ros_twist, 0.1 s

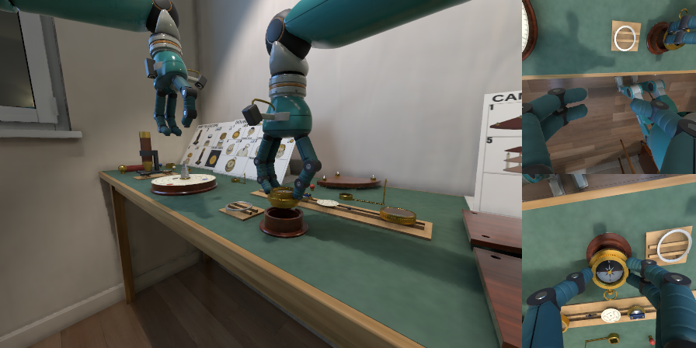R 467 199 74, 0 1 -100, 24 97 1, 41, tips 0 -29 145, 12 29 147, -12 30 147. L 410 407 174, -4 -23 -97, -18 -96 23, 51, tips 0 34 132, 12 -34 133, -12 -34 133. Base. Camera 169 51 153, 82 54 -17, 55 -83 0

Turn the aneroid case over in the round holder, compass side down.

right_twist: {linear: {x: 0.026, y: -0.061, z: 0.183}, angular: {x: 0.78, y: -0.29, z: 0.07}}
right_gripper: {position: 0.027}
right_thumb: {thumb_x: 0.000, thumb_y: 0.000, thumb_z: 0.000}
right_index: {index_x: 0.000, index_y: 0.000, index_z: 0.000}
right_middle: {middle_x: 0.000, middle_y: 0.000, middle_z: 0.000}
left_twist: {linear: {x: 0.098, y: -0.165, z: 0.049}, angular: {x: -1.41, y: 0.22, z: -0.16}}
left_gripper: {position: 0.051}
left_thumb: {thumb_x: 0.000, thumb_y: 0.000, thumb_z: 0.000}
left_index: {index_x: 0.000, index_y: 0.000, index_z: 0.000}
left_middle: {middle_x: 0.000, middle_y: 0.000, middle_z: 0.000}
cmd_vel: {linear: {x: 0.000, y: 0.000}, angular: {z: 0.00}}
